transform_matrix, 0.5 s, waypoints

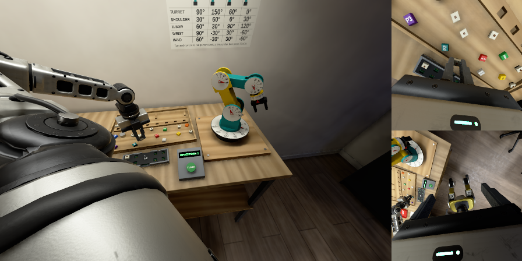R 402 -40 536, 0 0 -100, 0 -100 0, 110. L 213 524 61, 0 0 -100, 99 -15 0, 15. Base. Head 45 43. Camera 99 59 482, 52 52 -68, 71 -71 0
right matrix: 1.000 0.000 0.000 0.402 0.000 -1.000 0.001 -0.040 0.000 -0.001 -1.000 0.536; gripper: 0.110
left matrix: 0.155 0.988 0.002 0.213 0.988 -0.155 0.002 0.524 0.002 0.002 -1.000 0.061; gripper: 0.015
base: 0.000 0.000 0.000
head: 0.785 0.751

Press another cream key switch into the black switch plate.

right matrix: 1.000 0.000 0.001 0.402 0.000 -1.000 0.001 -0.041 0.001 -0.001 -1.000 0.536
left matrix: 0.544 0.839 0.003 0.157 0.839 -0.544 0.002 0.476 0.003 0.002 -1.000 0.062; gripper: 0.008
